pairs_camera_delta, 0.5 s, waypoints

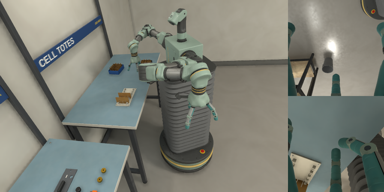R -67 -250 1740, 13 78 62, 96 5 -26, 60, tips 0 -87 145, 12 7 146, -12 7 146. L 257 98 873, 14 79 59, -24 -55 80, 142, tips 0 82 147, 71 -41 147, -71 -41 147. Base. Camera 934, -14 -79 -59

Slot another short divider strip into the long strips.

R: position x=-64 y=+126 z=-154 rotation rx=-1.3 ry=-0.3 rz=-0.9 grip=+1 thumb thumb_x=+0 thumb_y=+0 thumb_z=+0 index index_x=+0 index_y=+0 index_z=+0 middle middle_x=+0 middle_y=+0 middle_z=+0 | L: position x=+0 y=+0 z=-1 | base forward=+0 left=+0 turn_left=+0.0
